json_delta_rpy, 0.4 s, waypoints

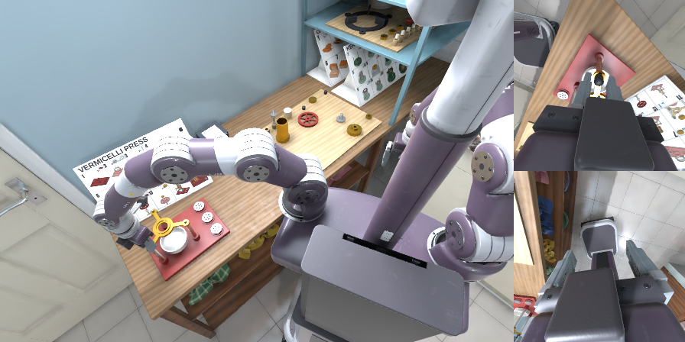R 369 -49 181, 0 0 -100, 0 -100 0, 94. L -202 611 164, -1 0 -100, -1 100 0, 30. Base. Camera -313 68 948, 51 34 -79, 43 -90 -12

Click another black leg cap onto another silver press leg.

{"right": {"position": {"x": 0.1, "y": -0.3, "z": -0.1}, "rotation": {"roll": 0.1, "pitch": 0.1, "yaw": 0.0}}, "left": {"position": {"x": 32.4, "y": -5.4, "z": 29.4}, "rotation": {"roll": -0.2, "pitch": -0.1, "yaw": -9.4}}, "base": {"forward": -0.2, "left": 0.1, "turn_left": 0.0}}
